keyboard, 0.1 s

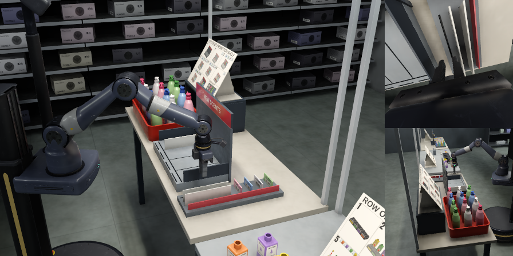R 38 892 1447, 0 100 0, 32 0 -95, 20. Base. Camera 1799, 0 43 90, 100 1 0

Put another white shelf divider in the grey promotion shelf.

> d1 f6 s7
